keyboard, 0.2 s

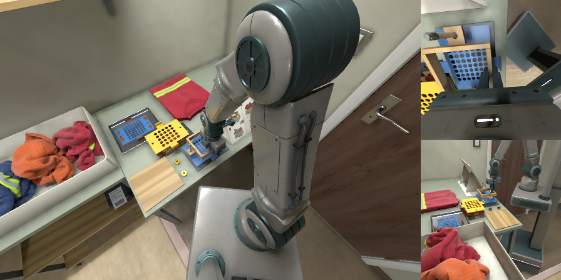R 8 620 343, -1 100 0, 61 0 -79, 7. Base. Head 6 57. Camera 703, 0 84 54, 100 0 0

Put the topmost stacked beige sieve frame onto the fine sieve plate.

> f13 w1 x7
